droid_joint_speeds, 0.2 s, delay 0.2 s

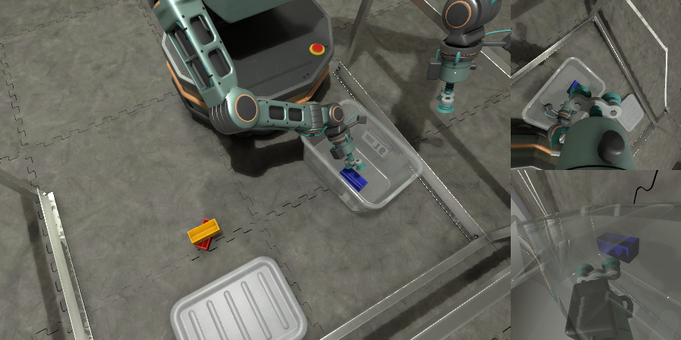R joints 53 -1 67 72 -7 62 9, 524 111 94, 77 19 -61, -59 -15 -79, 40. L joints 137 19 31 116 32 2 35, 569 191 423, 45 -5 -89, 56 -76 33, 40. Torso joints 105. Camera 734 -373 965, -36 20 -91, 47 88 1

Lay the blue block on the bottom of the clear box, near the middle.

[0.06, 0.07, 0.07, 0.21, 0.05, 0.13, -0.02, 0.00, -0.05, 0.00, -0.02, 0.00, -0.07, 0.03, -0.19, 0.00, 0.000]
